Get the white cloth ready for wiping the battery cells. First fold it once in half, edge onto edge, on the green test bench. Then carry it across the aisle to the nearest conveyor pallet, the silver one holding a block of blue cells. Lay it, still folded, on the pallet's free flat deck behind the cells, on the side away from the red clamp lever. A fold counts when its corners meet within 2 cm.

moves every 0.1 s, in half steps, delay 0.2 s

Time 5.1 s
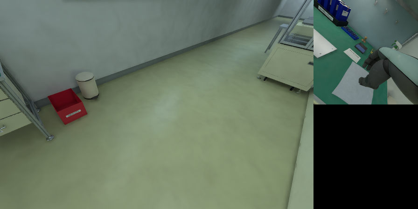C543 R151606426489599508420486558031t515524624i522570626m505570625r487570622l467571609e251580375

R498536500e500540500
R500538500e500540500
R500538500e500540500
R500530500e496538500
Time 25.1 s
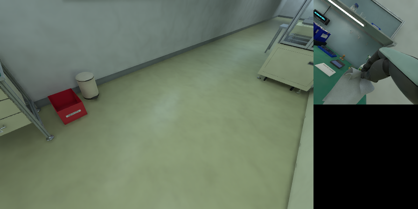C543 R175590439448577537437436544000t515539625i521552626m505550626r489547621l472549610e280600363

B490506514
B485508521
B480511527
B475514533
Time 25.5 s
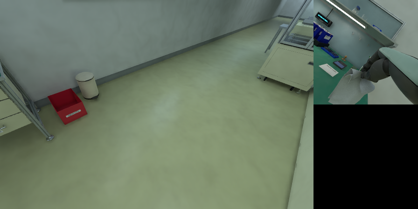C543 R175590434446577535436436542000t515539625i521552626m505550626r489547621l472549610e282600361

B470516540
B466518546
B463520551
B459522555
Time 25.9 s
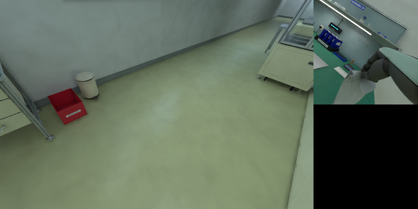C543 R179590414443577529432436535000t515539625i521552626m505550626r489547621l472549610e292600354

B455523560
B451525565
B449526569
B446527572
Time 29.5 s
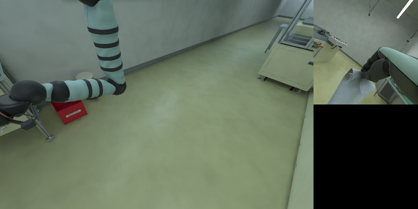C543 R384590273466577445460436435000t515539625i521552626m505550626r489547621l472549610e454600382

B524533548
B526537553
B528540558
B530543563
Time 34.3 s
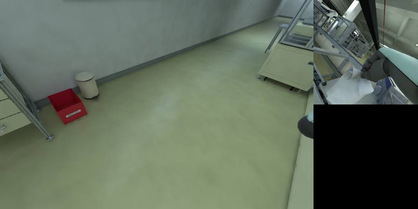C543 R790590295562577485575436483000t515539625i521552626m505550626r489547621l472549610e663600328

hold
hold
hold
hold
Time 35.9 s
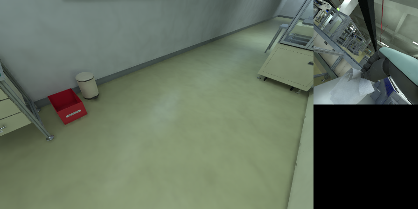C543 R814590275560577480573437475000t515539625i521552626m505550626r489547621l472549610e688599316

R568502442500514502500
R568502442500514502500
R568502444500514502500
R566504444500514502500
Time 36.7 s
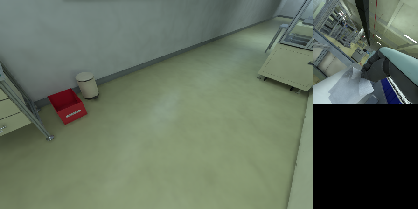C543 R845592248552580470569440460000t515539625i521552626m505550626r489547621l472549610e721585304

R552518456502514506500
R543522464504512506500
R537526471504512506500
R525532481506508510500
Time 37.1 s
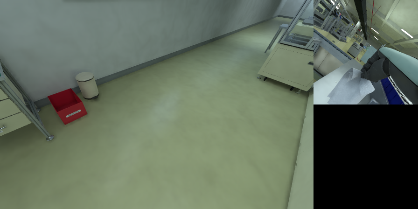C543 R856594238546582467567443452000t515539625i521552626m505550626r489547621l472549610e737571298

R508542496510504514500
R484556513513502518500
R467562529515502519500
R459560537517500519500
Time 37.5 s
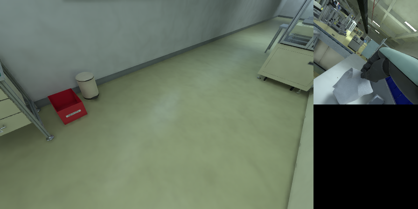C543 R860603234537588470568453445000t515539625i521552626m505550626r489547621l472549610e747557295

R457556538517500519500
R459552533515500519500
R459550535515500519500
R459544535515500517500
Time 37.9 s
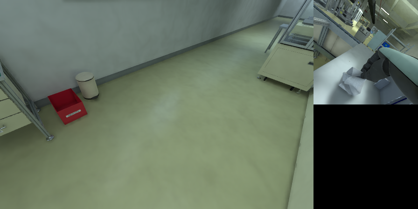C543 R851617242523596482574471440000t515539625i521552626m505550626r489547621l472549610e743564298

R459540535515500517500
R461538533513500518500
R465534533513500516500
R465530531513500516500
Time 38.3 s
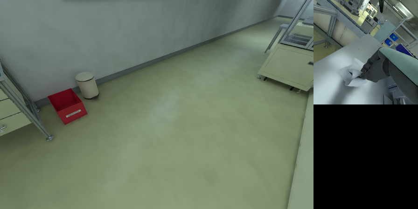C543 R841627251510599492577488437000t515539625i521552626m505550626r489547621l472549610e739570301

R465526529513500516500
R475516521508500512500
R488506510
hold
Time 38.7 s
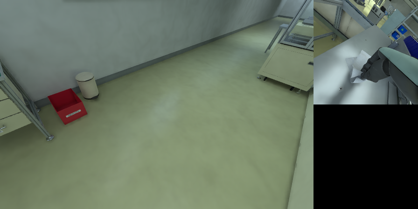C543 R833633258498600501577502437000t515539625i521552626m505550626r489547621l472549610e736573303

hold
hold
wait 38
R499506526500504498500
R498510554500508498500
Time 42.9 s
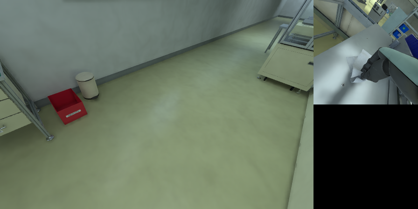C543 R833633259497600502577503437000t515539625i521552626m505550626r489547621l472549610e736573303

R492512568498508498500
R492508562498508498500
R486508561500508500500
R484508559500506502500
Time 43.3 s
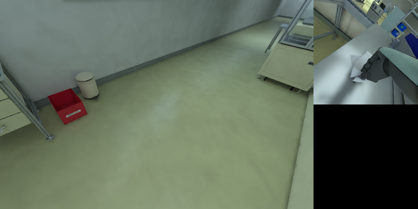C543 R832635266498600502575502434000t515539625i521552626m505550626r489547621l472549610e734576309

R478508559500504502500
R476506553500504500500
R485504533
R496502510
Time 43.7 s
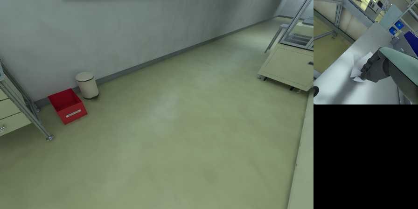C543 R828637281499600501571502430000t515539625i521552626m505550626r489547621l472549610e731580317

hold
hold
hold
hold
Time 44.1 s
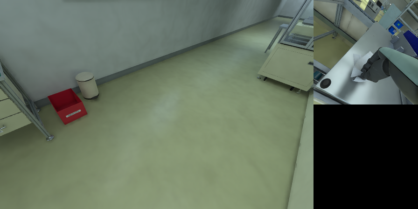C543 R826637286499600501570501429000t515539625i521552626m505550626r489547621l472549610e730581320

R494468500494500490500
R486434500487500480500
R480426505487498476500
R480426503487498476500
R478424503489498476500
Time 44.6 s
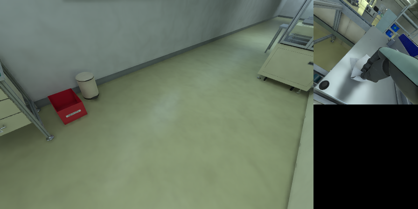C543 R825630286507600497570493429000t515539625i521552626m505550626r489547621l472549610e726584321

R478420505491498474500
R474412505491498474500
R470404509491496472500
R468404511493494470500
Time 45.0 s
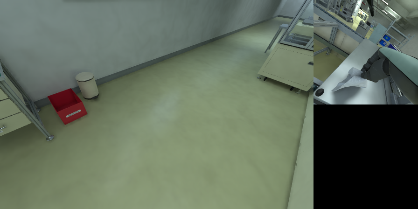C543 R822614286523597490569476431000t515539625i521552626m505550626r489547621l472549610e716590323

R464410513495492472500
R463426515497492476500
R459446519501492480500
R447474530507492484500
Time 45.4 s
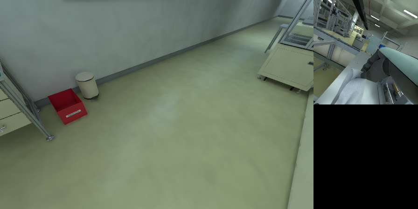C543 R815591288546587485563456437000t515539625i521552626m505550626r489547621l472549610e707594324

R435498540510492488500
R426514551512492492500
R428520553512492496500
R447530540510496500500
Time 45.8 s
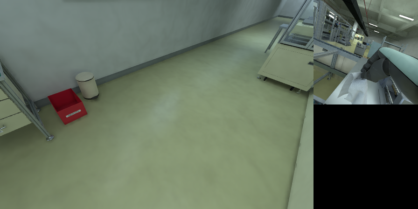C543 R804584295558581492561450438000t515539625i521552626m505550626r489547621l472549610e693598324

R471540525510498504500
R486560514510498508500
R492582506512500512500
R496594504515500516500
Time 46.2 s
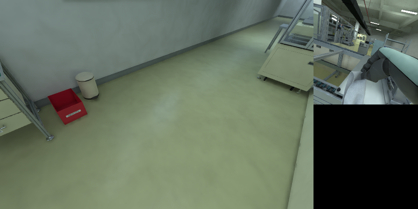C543 R792590305559581501563455437000t515539625i521552626m505550626r489547621l472549610e677600323

R498598504515500516500
R498592502514500514500
R496586500514500514500
R498578500512500512500
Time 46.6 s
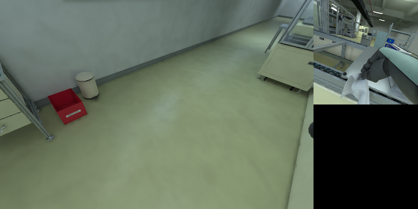C543 R790610306550586509567468433000t515539625i521552626m505550626r489547621l472549610e670600322

R500570500510500510500
R500542500506500506500
hold
hold
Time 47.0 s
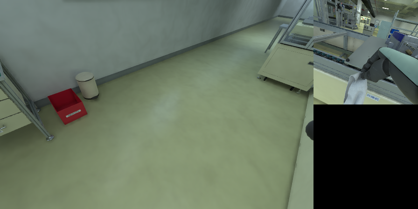C543 R790629307542589518569481430000t515539625i521552626m505550626r489547621l472549610e668600322

hold
hold
hold
hold
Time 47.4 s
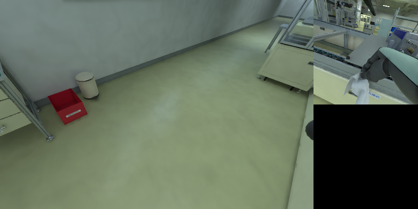C543 R790630307541589519569483430000t515539625i521552626m505550626r489547621l472549610e667600322

hold
hold
hold
hold
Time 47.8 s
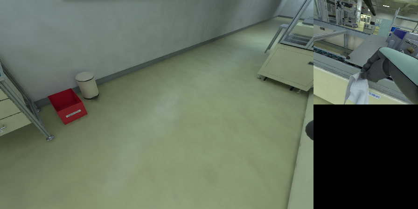C543 R790630307541589519569483430000t515539625i521552626m505550626r489547621l472549610e667600322

hold
hold
hold
hold
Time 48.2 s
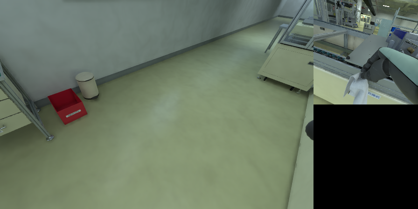C543 R790630307541589518569482430000t515539625i521552626m505550626r489547621l472549610e667600322

hold
hold
hold
hold
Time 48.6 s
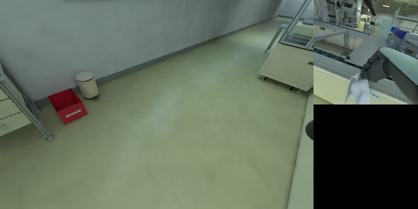C543 R790630307541589518569482430000t515539625i521552626m505550626r489547621l472549610e668600322

hold
hold
hold
hold
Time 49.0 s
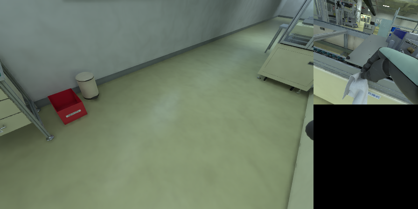C543 R790630307541589518569482430000t515539625i521552626m505550626r489547621l472549610e667600322

hold
hold
hold
hold
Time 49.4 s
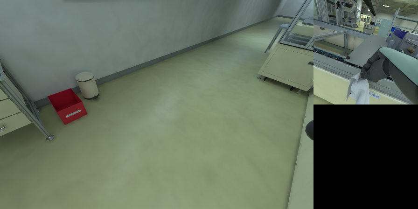C543 R790630307541589518569482430000t515539625i521552626m505550626r489547621l472549610e667600322

hold
hold
hold
hold
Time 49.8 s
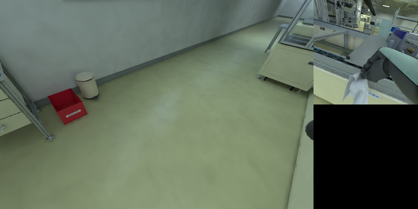C543 R790630307541589518569482430000t515539625i521552626m505550626r489547621l472549610e667600322

hold
hold
hold
hold
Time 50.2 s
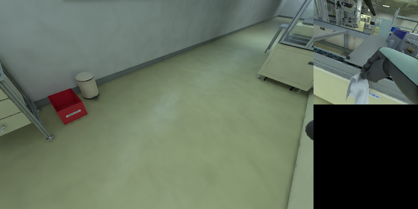C543 R790630307541589518569482430000t515539625i521552626m505550626r489547621l472549610e667600322

hold
hold
hold
hold
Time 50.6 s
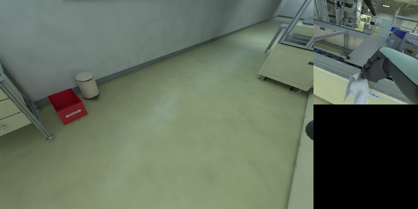C543 R790630307541589518569482430000t515539625i521552626m505550626r489547621l472549610e667600322

hold
R523504475506500506500
R546510450510500510500
R558506440510500510500
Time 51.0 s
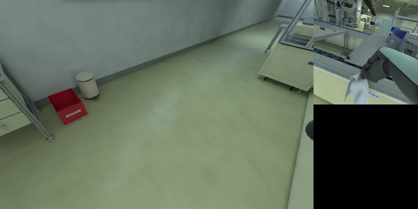C543 R790630307541589518569482430000t515539625i521552626m505550626r489547621l472549610e667600322

R552508442508500510500
R552508440504500506500
R554508440502500504500
R554506440498500504500
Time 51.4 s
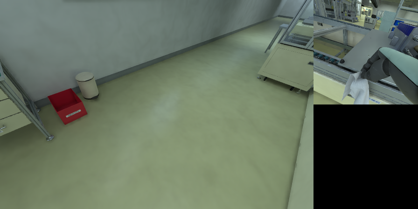C543 R800632295534590525570493429000t515539625i521552626m505550626r489547621l472549610e682600320

R556504438494500504500
R558504436490500504500
R558504436488502506500
R558504438486502508500
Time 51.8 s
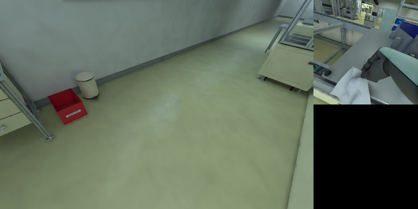C543 R813634282531592524571495429000t515539625i521552626m505550626r489547621l472549610e697597313

R558504440484502509500
R558506440484502509500
R556506442484502507500
R554508444484502507500
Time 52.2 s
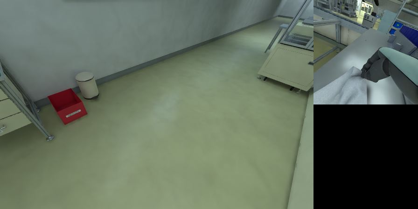C543 R825635267526595515570492429000t515539625i521552626m505550626r489547621l472549610e714589307

R550510448482502507500
R545506458484502505500
R535506467486502502500
R529508471486504502500
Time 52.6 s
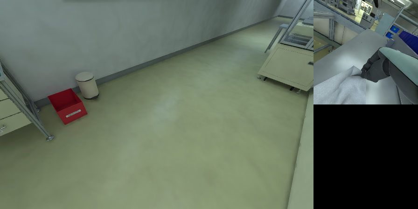C543 R837637254520598503570488430000t515539625i521552626m505550626r489547621l472549610e731577301

R519504481
R510500492496500500500
hold
hold
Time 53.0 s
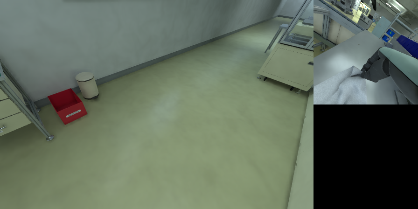C543 R844638247519598494569483430000t515539625i521552626m505550626r489547621l472549610e743564298

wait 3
Rm500495497
Rt501507497i500498499m500501499r499506501l499505500
Rt500494499i501512501m500513500r499512501l496517501
Rt500485499i502517499m500517499r498520500l496520500
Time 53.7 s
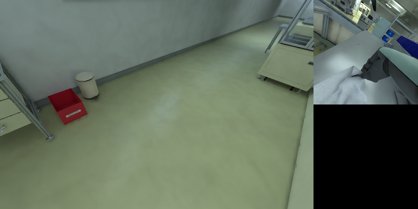C543 R844639247518598494570482430000t515539625i521552626m505550626r489547621l472549610e743563297

Rt500483500i502518500r499515500l497513500
Rt500489500i501509499m500510500r499509499l499506499
Rm500505500r500505500l499504499
hold
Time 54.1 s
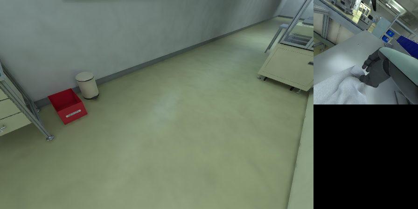C543 R844639247518598494570483430024t515527624i522568626m505565625r488565622l468568610e743563297

hold
Rr500501500
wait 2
R500478502496500498500
R500458502490500496500
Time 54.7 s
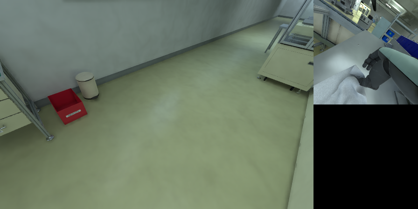C543 R844639247518598494570483430032t515523624i523570625m505570625r487570622l467572609e743563297

R494454504490498498500
R492454506494496502500
R477456515496494504500
R459456525496492504500
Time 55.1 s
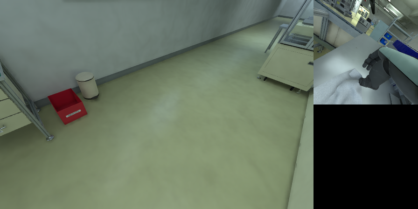C543 R844631247520597489570478432032t515523624i523570625m505570625r487571622l467572609e739570300

R439460534498490504500
R431462538498490502500
R425468541498490502500
R424472545500488504500
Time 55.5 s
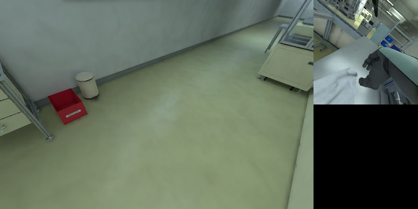C543 R835621252518598487574478437032t515523624i523570625m505570625r487571622l467572609e728580305

R425478543500488504500
R431486540502490504500
R433492538502490506500
R435492536502490506500
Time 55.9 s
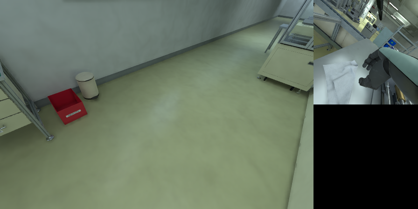C543 R818615262518598488580479444032t515523624i523570625m505570625r487571622l467572609e713590311

R433494538504490508500
R433496538506490508500
R439498536504490508500
R443500532504492510500
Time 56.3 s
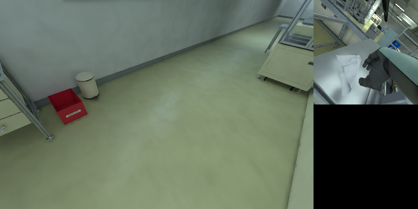C543 R803613271515599491585483449032t515523624i523570625m505570625r487571622l467572609e702595315

R457500528504494508500
R480502513
R496506500
hold
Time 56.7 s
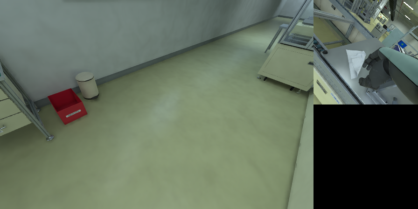C543 R790611279510599495588488454032t515523624i523570625m505570625r487571622l467572609e698597318

hold
hold
hold
hold
